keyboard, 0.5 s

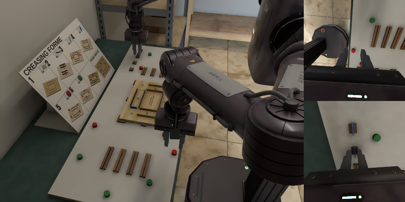R -79 689 1121, 0 100 0, 98 0 -22, 15. L 63 596 458, 0 100 0, -98 0 22, 32. Base. Camera 733, 0 68 73, 100 0 0

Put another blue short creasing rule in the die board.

R> f3 x15
